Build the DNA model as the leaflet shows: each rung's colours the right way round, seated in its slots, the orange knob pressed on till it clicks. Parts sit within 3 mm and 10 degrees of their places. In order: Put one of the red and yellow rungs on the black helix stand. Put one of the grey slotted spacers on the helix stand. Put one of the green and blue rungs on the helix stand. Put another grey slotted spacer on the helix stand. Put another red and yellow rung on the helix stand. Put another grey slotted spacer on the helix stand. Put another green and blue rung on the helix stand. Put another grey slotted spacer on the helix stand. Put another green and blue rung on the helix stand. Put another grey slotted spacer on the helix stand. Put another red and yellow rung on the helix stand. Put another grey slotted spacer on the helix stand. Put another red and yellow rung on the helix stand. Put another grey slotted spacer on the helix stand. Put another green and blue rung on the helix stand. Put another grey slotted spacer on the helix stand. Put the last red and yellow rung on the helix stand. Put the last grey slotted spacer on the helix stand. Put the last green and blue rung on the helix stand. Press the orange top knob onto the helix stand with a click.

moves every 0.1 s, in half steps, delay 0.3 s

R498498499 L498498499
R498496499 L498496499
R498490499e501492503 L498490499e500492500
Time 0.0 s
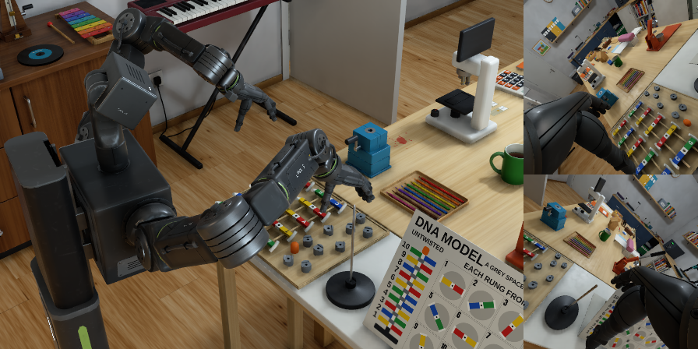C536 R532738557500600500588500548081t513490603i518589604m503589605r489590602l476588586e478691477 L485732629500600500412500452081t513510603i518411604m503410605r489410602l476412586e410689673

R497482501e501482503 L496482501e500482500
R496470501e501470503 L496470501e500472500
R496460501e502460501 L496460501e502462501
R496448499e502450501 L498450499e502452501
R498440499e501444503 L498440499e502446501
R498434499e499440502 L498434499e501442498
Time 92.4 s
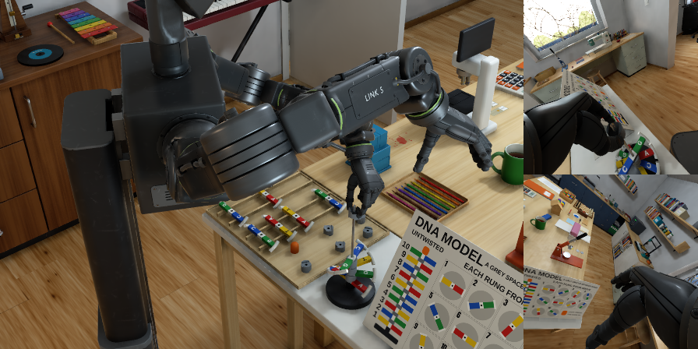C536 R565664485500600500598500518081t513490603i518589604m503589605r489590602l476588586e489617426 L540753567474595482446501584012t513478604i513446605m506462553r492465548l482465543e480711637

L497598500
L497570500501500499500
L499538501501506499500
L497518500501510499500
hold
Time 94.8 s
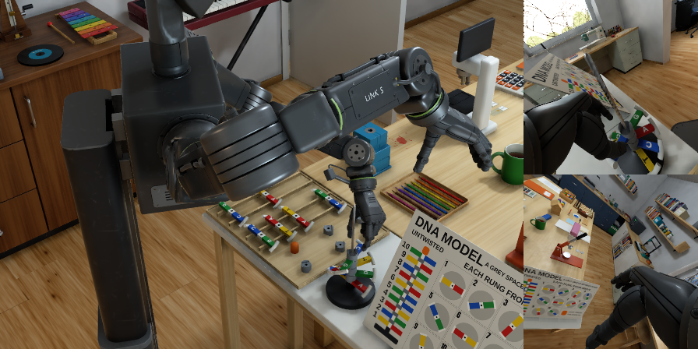C536 R565664485500600500598500518081t513490603i518589604m503589605r489590602l476588586e489617426 L544777572473595484450501587026t513487604i513434605m505464561r492466553l482467547e481718630

L367542597503570491500
L365546596501572490500
L367546594500572492500
L365546596500572492500e453466541
L364548597500572492500e456462538
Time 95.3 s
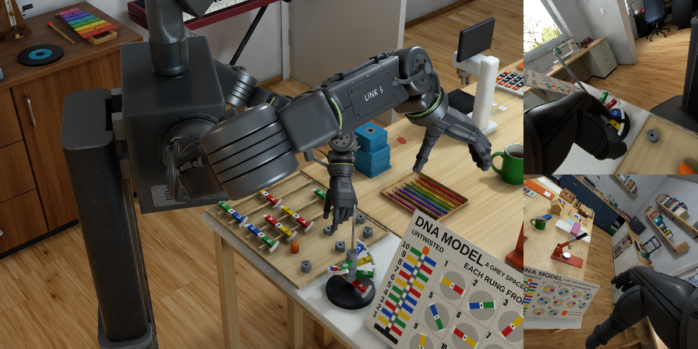C536 R565664485500600500598500518081t513490603i518589604m503589605r489590602l476588586e489617426 L526781592475597495481501598026t513488604i513434605m505464562r492467555l482467550e470713641

L363548598498572490500e456464535
L363548598497572492500
L362548596497572492500
L367546594496570493500
L372544591496568493500
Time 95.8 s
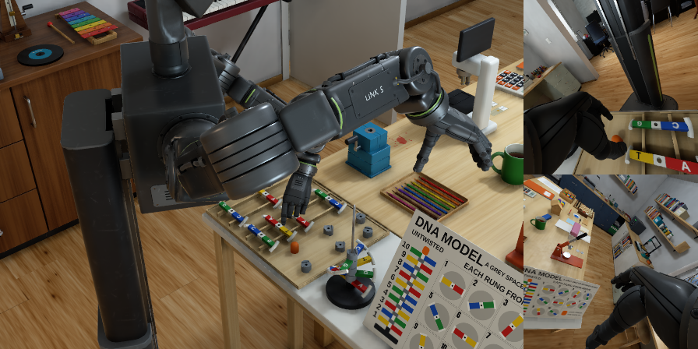C536 R565664485500600500598500518081t513490603i518589604m503589605r489590602l476588586e489617426 L502789610481598504525500597026t513488604i513434605m505464562r492467555l482467550e460706649

L392536579496558493500
L413528563496546496500
L444516538
L469508521500514500500
hold
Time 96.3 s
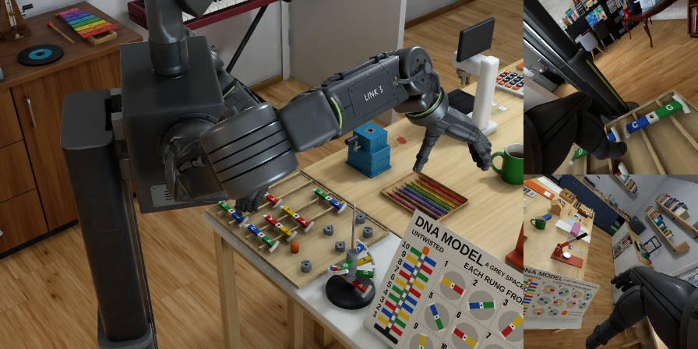C536 R565664485500600500598500518081t513490603i518589604m503589605r489590602l476588586e490617426 L475800630492599508570500572026t513488604i513434605m505464562r492467555l482467550e450702653

hold
hold
hold
L499514499t500495500i500505500
L497528500
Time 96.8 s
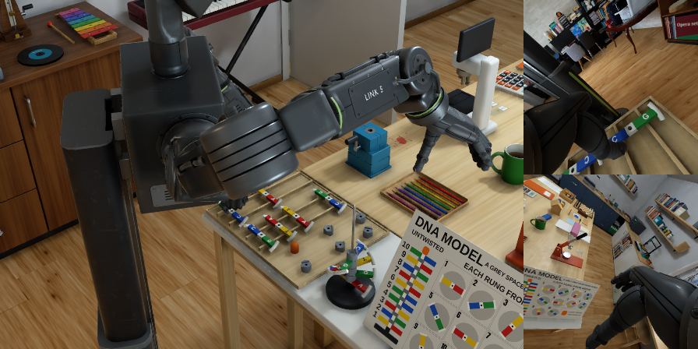C536 R565664485500600500598500518081t513490603i518589604m503589605r489590602l476588586e490617426 L468802635493599508578500563026t513488604i513434605m505464562r492467555l482467550e448700654

L497536500500502500500t500495500i500505500
L497532500t500496500i500505500
L497522500t500496500i500505500
L497514500t500496500i500505500
Lt500496500i500505500
Lt500496500i500505500
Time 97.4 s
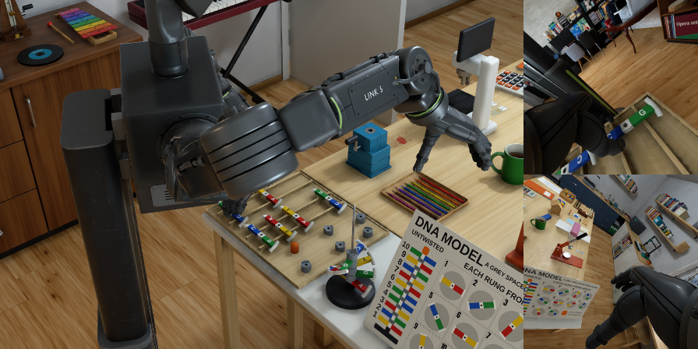C536 R565664485500600500598500518081t513490603i518589604m503589605r489590602l476588586e490617426 L468806636493599508578500562019t513483604i513439605m505464562r492467555l482467550e449704652

Lt500496500i500505500
Lt499496500i500506500
Lt499496500i500506500
Lt500496500i501506500
Lt501498499i501503499
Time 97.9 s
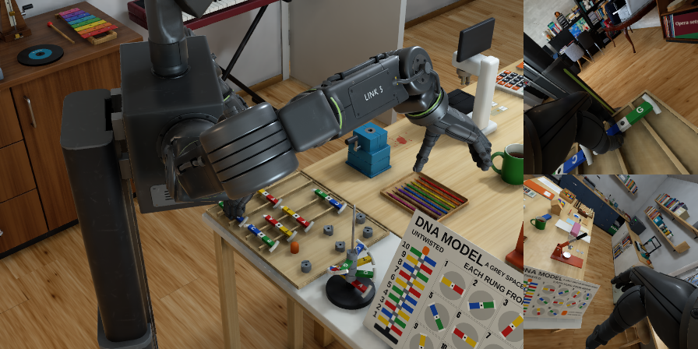C536 R565664485500600500598500518081t513490603i518589604m503589605r489590602l476588586e490617426 L468809636493599508579500562008t513476604i513447606m505464562r492467555l482467550e450705651

L500496500500498500500t501493498i501507497m500500499r500500499l500500499
L500472500500494500500t501489496i502511495m501500497r500500497l500500498
L503442497500484500500t501488496i502512495
L522416480500464500500t501488496i502511496m500500497l500500498
L544404459500442500500m500500497r500500498l501500498
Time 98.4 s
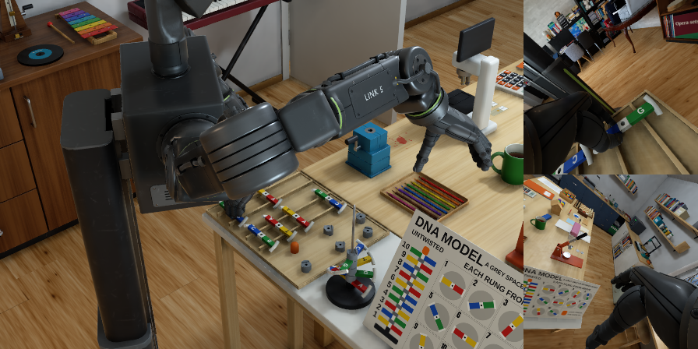C536 R565664485500600500598500518081t513490603i518589604m503589605r489590602l476588586e490617426 L468809636493599508578500562004t513474604i514451606m505464562r492467555l482467550e450705651

L569404439500426500500r500500498
L583410427500418500500m500500497r500500498l500500498
L593414420497416500500
L595416417497414500500i501512496m500500498r500500498l500500498
L597414415497414500500
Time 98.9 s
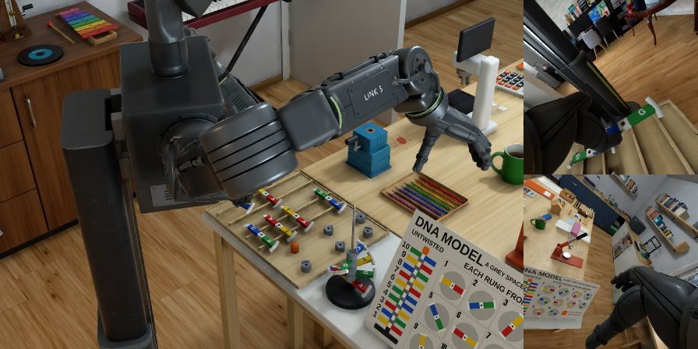C536 R565664485500600500598500518081t513490603i518589604m503589605r489590602l476588586e490617426 L473794631492599507559499580003t513473604i514452605m505463557r492467551l483467547e446696656

L597414413499414499500t502489497m500499498r500499498l500499498e506472511
L597414413499414499500
L597412413497412497500
L595412414496412499500
L595410414496414499500r499499499l500499499
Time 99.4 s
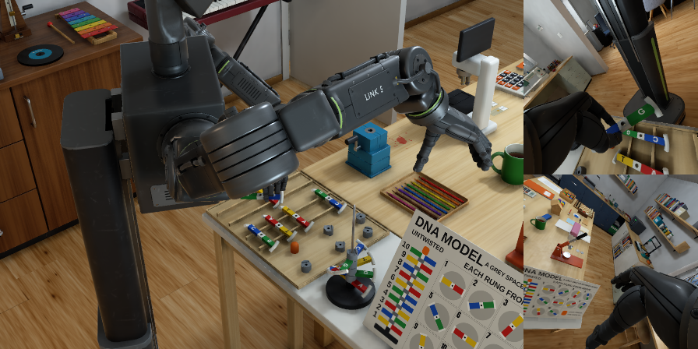C536 R565664485500600500598500518081t513490603i518589604m503589605r489590602l476588586e490617426 L491779616489599502511499599003t512473604i513452606m506463554r492467549l482467545e446690659

L595412414497414497500
L595414414497414497500
L595414414497414497500
L595416411497414497500
L599426410498412496500
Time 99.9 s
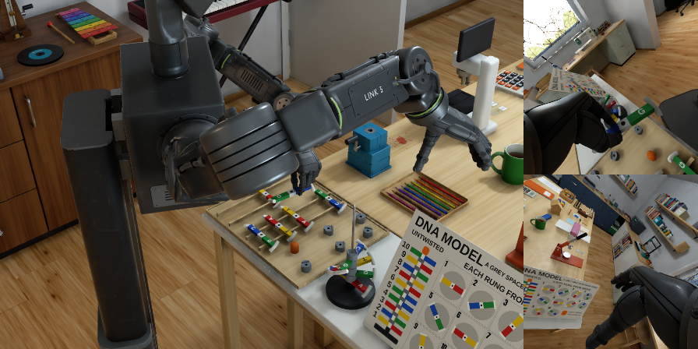C536 R565664485500600500598500518081t513490603i518589604m503589605r489590602l476588586e490617426 L512760598490599496449498586004t513473604i513452606m506462553r492465547l482465543e449689659

L602442410500414494500
L594464418500426494500
L576482431498444496500
L548494455500466497500
hold
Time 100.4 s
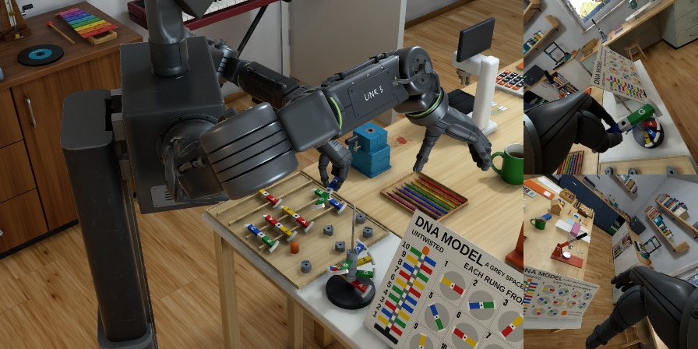C536 R565664485500600500598500518081t513490603i518589604m503589605r489590602l476588586e489617426 L531746581494599491410498544004t513473604i513452606m506462553r491465547l482465543e463703651

hold
hold
hold
hold
L500504497
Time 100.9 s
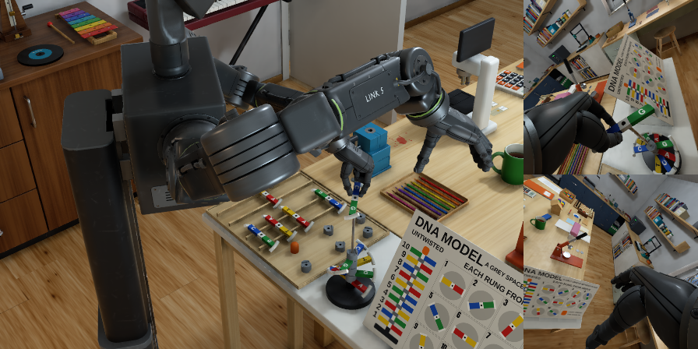C536 R566664485500600500598500518081t513490603i518589604m503589605r489590602l476588586e489617426 L541744572497599490402499520004t513473604i513452606m506462553r491465547l482465543e473713640

L500508497
L499510499
L497512500
L497516500
L497518500
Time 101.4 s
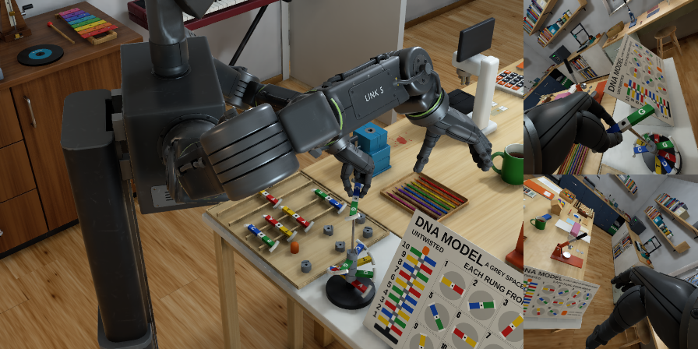C536 R566664485500600500598500518081t513490603i518589604m503589605r489590602l476588586e489617426 L542744571498599490402500520004t513473604i513452606m506462553r491465547l482465543e473714639

L497514500
hold
hold
hold
hold
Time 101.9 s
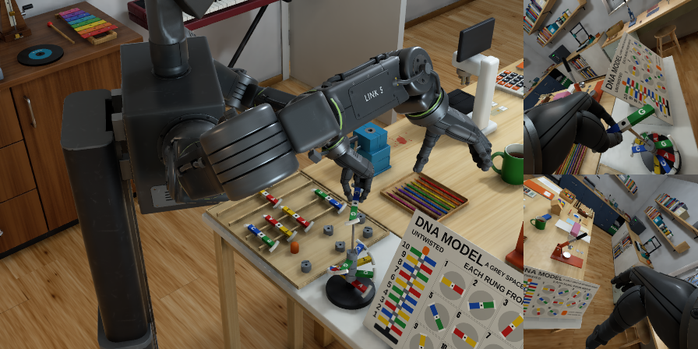C536 R565664485500600500598500518081t513490603i518589604m503589605r489590602l476588586e489617426 L542747571498599490402500520004t513473604i513452606m506462553r491465547l482465543e472714639

L497512503
L496528502500496500500
L494556503500486500500
L493584502499476499500
L493606502499466499500
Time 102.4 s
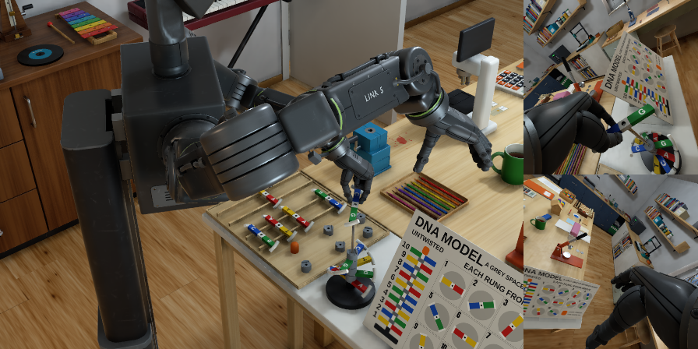C536 R565664485500600500598500518081t513490603i518589604m503589605r489590602l476588586e489617426 L542749571498599490402500520004t513474604i513452605m506462553r491465547l482465543e472715639

L492618503500462500500
L492618503501464499500
L493610502501468499500e472540454
L493586502501478499500
L494560500
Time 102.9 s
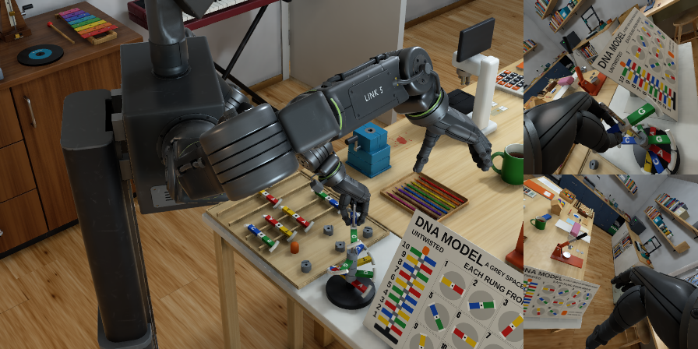C536 R565664485500600500598500518081t513490603i518589604m503589605r489590602l476588586e489617426 L541767572499599489400499501004t513474604i513452605m506462553r491465547l482465543e466722633

L497534500500500500500
L499516501500508500500
L499504501t500488497r500499500
hold
hold
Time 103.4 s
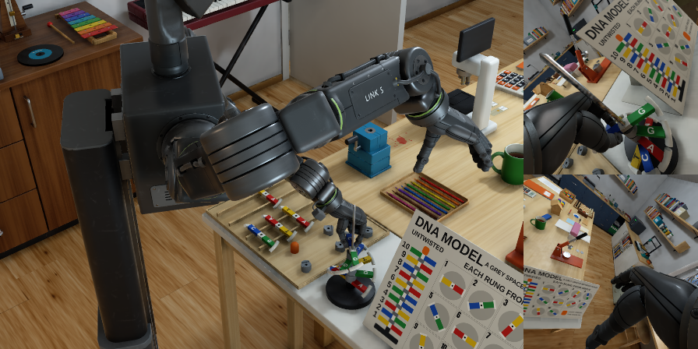C536 R565664485500600500598500518081t513490603i518589604m503589605r489590602l476588586e490617426 L540781572501599490401500490004t513474604i513452605m506462553r491465547l482465543e462727627

hold
Lt500494498i501506498
L497498500t501500500i500501500
Lt500501500i500499500
Lt500501500i500498500
Lt500502500i500498500
Lt500503500i500497500
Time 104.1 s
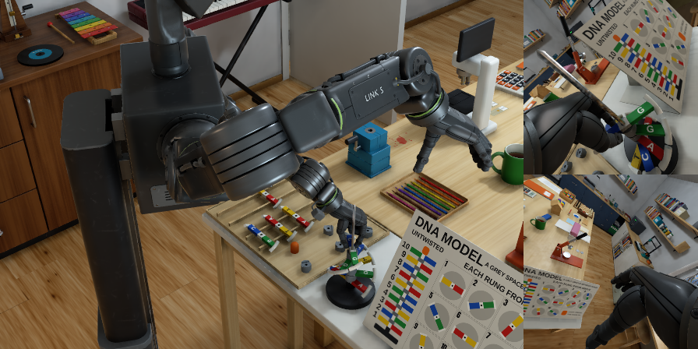C536 R565664485500600500598500518081t513490603i518589604m503589605r489590602l476588586e490617426 L540782572500599490400500493005t513475605i513452606m506462553r492464547l481465543e463727627

L499496499t500508500i499490500m500500502r500502502l500501503
L497488500t499512500i499486500m500501506r500502503
L494466506t500511500i500487500m500500504r500501505l501502505
L493444519t500505500m500500505l500501503
L493444554496496499500m500500504r500500502l500500502
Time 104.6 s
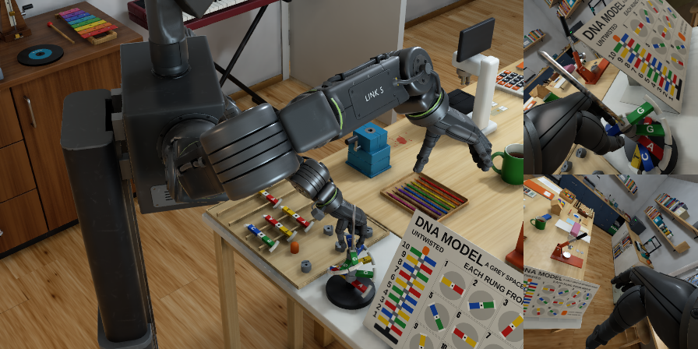C536 R565664485500600500598500518081t513490603i518589604m503589605r489590602l476588586e490617426 L540781571500599490400500493015t513481605i513444606m506463554r492465548l481465544e463727627

L500458596493492499500r500500502l500500501
L522484631487488499500m500500502l501500501
L545510650483484498500r500500502e489444564
L559548647482482496500r500500502l500500501
L560584634480480495500
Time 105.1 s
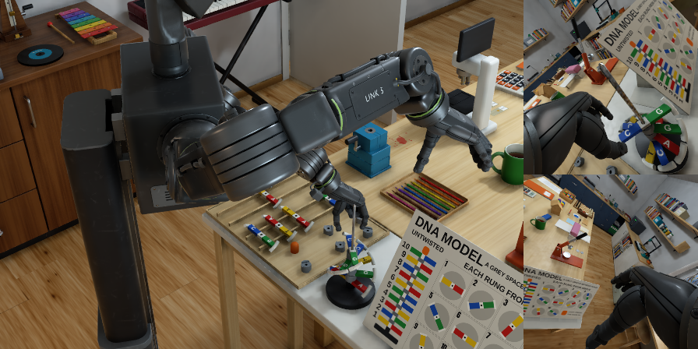C536 R565664484500600500598500518081t513490603i518589604m503589605r489590602l476588586e490617426 L540773581501599487400500491027t513488605i513433606m506463561r492466553l482467548e461723634

L555614616480480495500l500500501
L545630598483480495500
L533622578486482495500
L524600559489486495500
L514564538
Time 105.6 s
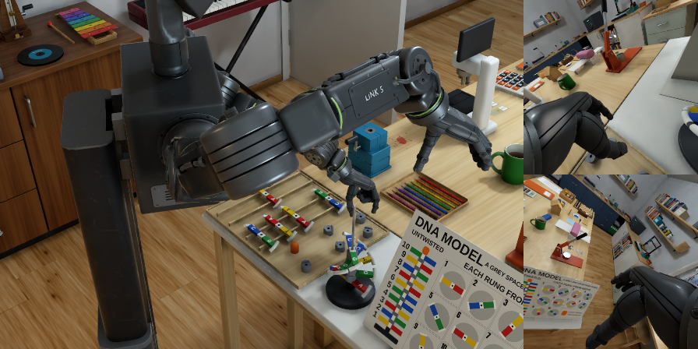C536 R566664485500600500598500518081t513490603i518589604m503589605r489590602l476588586e489617426 L550784605504597476402499480027t513488605i513433606m506463562r492466555l482467549e460717641

hold
L502512507501498499500
hold
hold
hold
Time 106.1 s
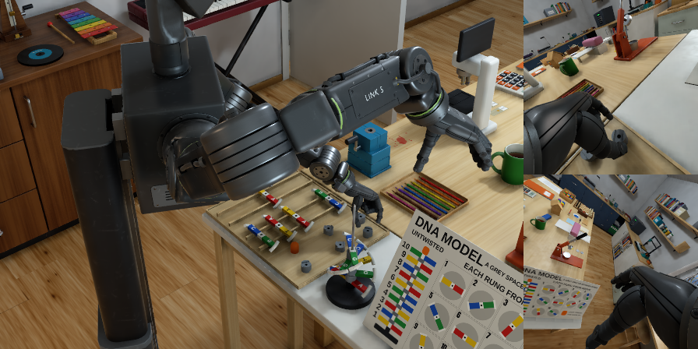C536 R566664485500600500598500518081t513490603i518589604m503589605r489590602l476588586e489617426 L556802617509594468404500472027t513488605i513433606m506463562r492466555l482467550e468720635

hold
L499518499t500497500i500503500
L500534500500502500500t500495500i500505500
L500542500t500495500i500506500
L501536501t500495500i500506500
L500524500t500495500i500507500
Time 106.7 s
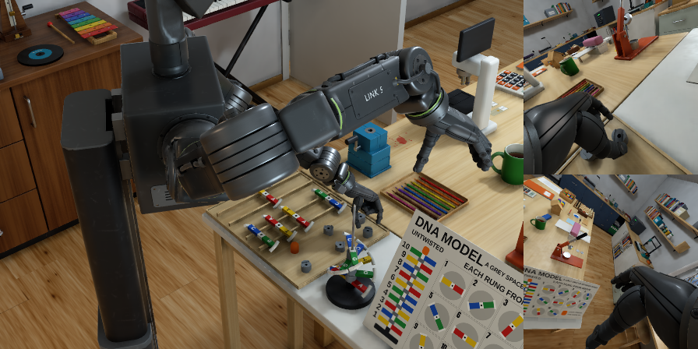C536 R565664485500600500598500518081t513490603i518589604m503589605r489590602l476588586e489617426 L556803617509595469404500472027t513488605i513434606m506463562r492466555l482467550e468720634

L499512501t500495500i500507500
Lt500495500i500507500
Lt500499499i500504499
Lt500494498i500506498
L499496499t500489497i501510496m500500498r500500498l500500498
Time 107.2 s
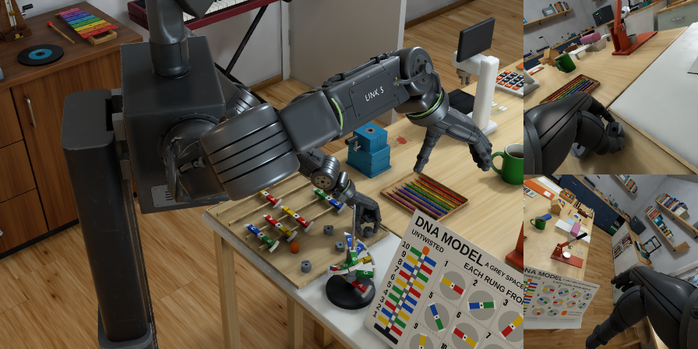C536 R566664485500600500598500518081t513490603i518589604m503589605r489590602l476588586e489617426 L556810617509595469404500472014t513480605i513444606m506463562r492466555l482467550e473721631

L499474499t501486496i502512496m500500497l501500498
L496446496500502500500t501487497r500500497
L491412480500508500500m500500497l501500498
L485384458500516500500r500500498e458464556
L478368435499524499500m500500497r500500498l500500498e465452560
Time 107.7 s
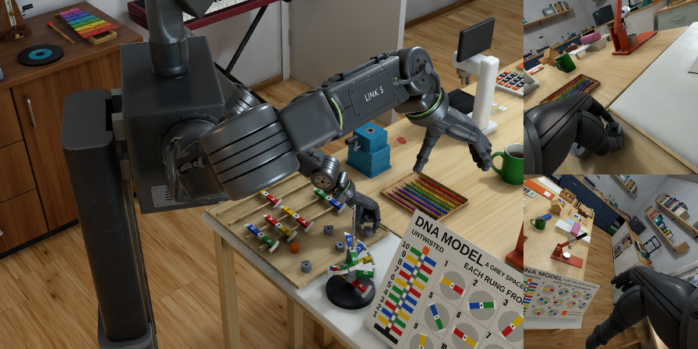C536 R566664485500600500598500518081t513490603i518589604m503589605r489590602l476588586e489617426 L556809617509595469404500472012t513479604i513446605m506463560r492466554l482467548e472721631

L472364422499530499500e475446559
L469364413499534499500m500500498r500500498l500500498
L468364412499536501500m500500498r500500498
L469364410499536501500
L469362410499536501500m500500498r500499498l500499499
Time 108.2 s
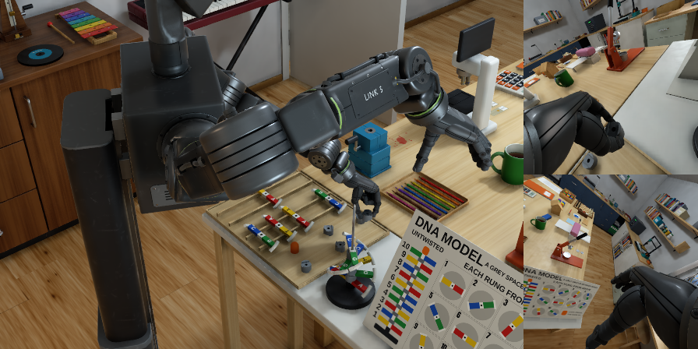C536 R565664485500600500598500518081t513490603i518589604m503589605r489590602l476588586e489617426 L554788609506595469402501483012t513479604i513446605m506463556r492466551l482467546e464715641

L471362409499536501500
L469364407499536501500
L468378398499536501500
L462400389499536501500m500499499r500499499l500499499
L463436393499530501500
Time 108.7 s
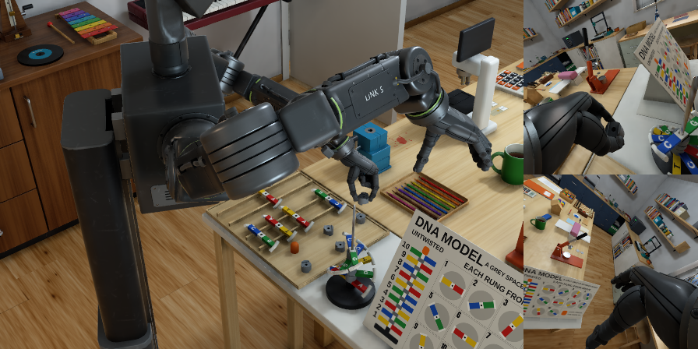C536 R565664485500600500598500518081t513490603i518589604m503589605r489590602l476588586e489617426 L548761591499595468400501506012t513479604i513446605m506463554r492466548l482466544e464705649

L469468410499522501500
L479488441
L488496469
hold
hold
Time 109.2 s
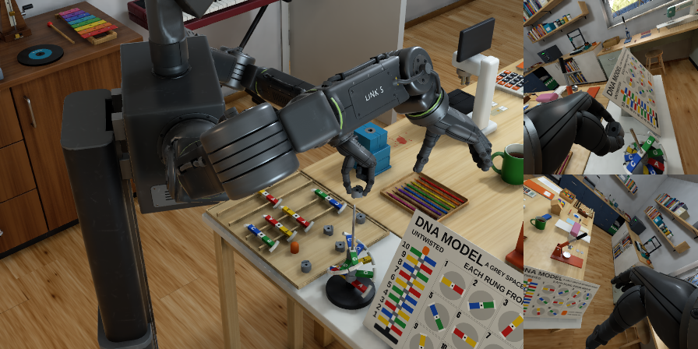C536 R565664485500600500598500518081t513490603i518589604m503589605r489590602l476588586e489617426 L542743571492595469404500527012t513479604i513446605m506462552r492465547l482465543e472704647

hold
hold
L497502497501508499500
L497504497501514496500e509490503
L497506497
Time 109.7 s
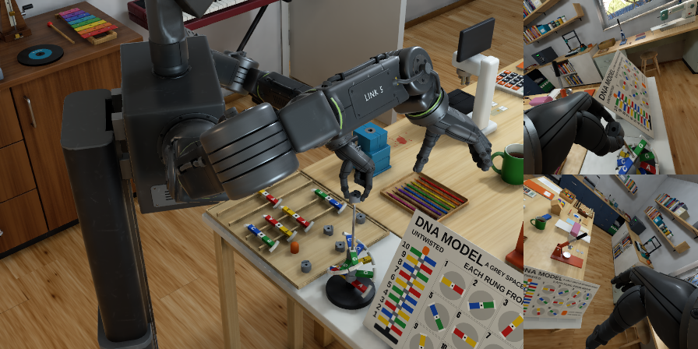C536 R565664485500600500598500518081t513490603i518589604m503589605r489590602l476588586e489617426 L540743567490595469404500529012t513479604i513446605m506462552r492465547l482465543e473706645

L497506497501508499500
L496506499
L497508500
L497514500
L500522500
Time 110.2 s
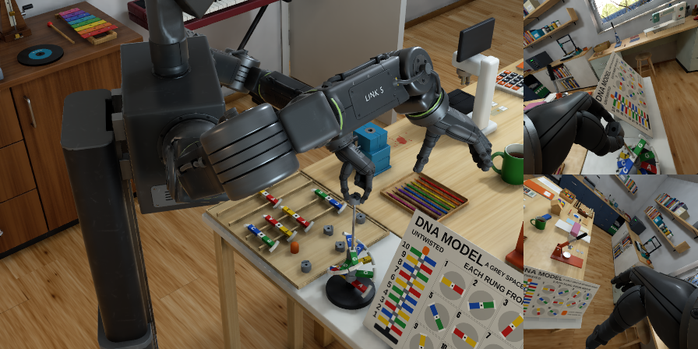C536 R565664485500600500598500518081t513490603i518589604m503589605r489590602l476588586e489617426 L540744567490595471406501535012t513479604i513446605m506462552r492465547l482465543e474705646

L499528501
L499536501
L497556500
L497578500
L497600500
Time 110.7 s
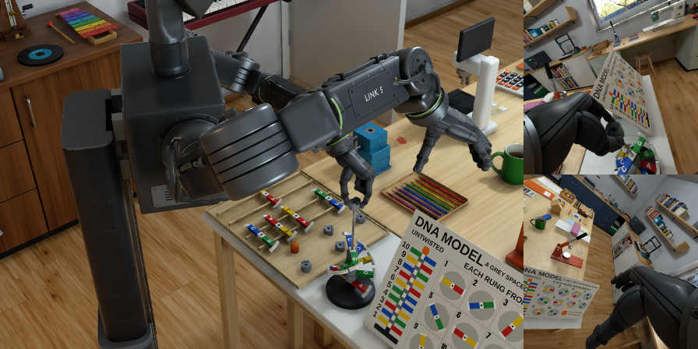C536 R565664485500600500598500518081t513490603i518589604m503589605r489590602l476588586e489617426 L540747567489595471407501536012t513479604i513446605m506462552r492465547l482465543e474706645

L499610501
L497610500
L497602500
L497580500
L497556500
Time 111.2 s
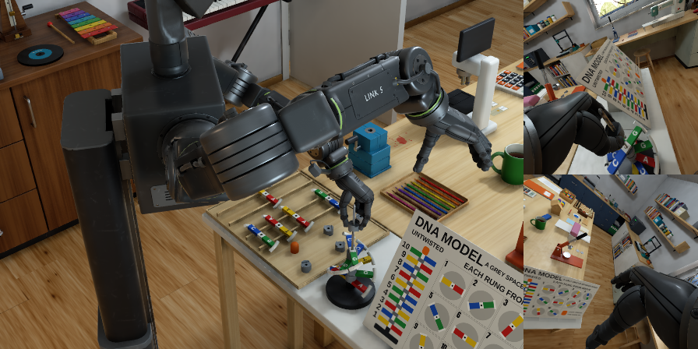C536 R565664485500600500598500518081t513490603i518589604m503589605r489590602l476588586e489617426 L541763567489595471407500536012t513479604i513446605m506462552r492465547l482465543e472711642

L497530500
hold
hold
hold
hold
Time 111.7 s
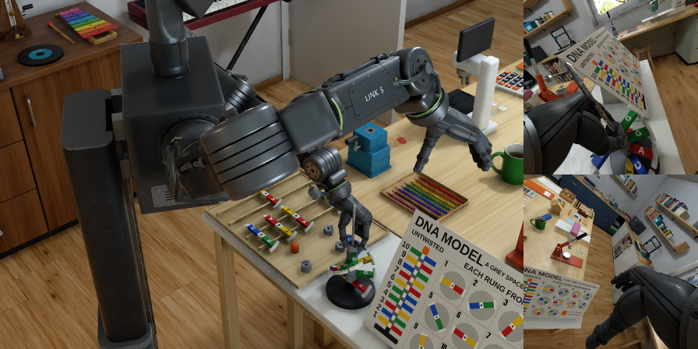C536 R566664485500600500598500518081t513490603i518589604m503589605r489590602l476588586e489617426 L540779567489595471407500536012t513479604i513446605m506462552r492465547l482465543e470716637

Lt501493499i501506499
Lt500499500i500501500
L497496500t500501500i500499500
Lt500502500i500499500
Lt500502500i500498500
Lt500503500i500497500
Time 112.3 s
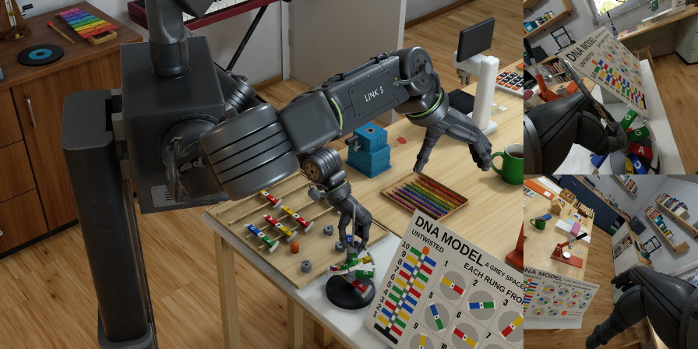C536 R565664485500600500598500518081t513490603i518589604m503589605r489590602l476588586e489617426 L540779567489595471407501536014t513480605i513445606m506462552r492465547l482465543e470717637

L500496500t500508500i500491500m500501504r500500502l500502502
L500490500t500506500i500491500m500502506r500501503l500501502
L506470506m500502506r500503504l500502504
L508454518500498500500m499500505r500501505
L497452550500486500500m499500504
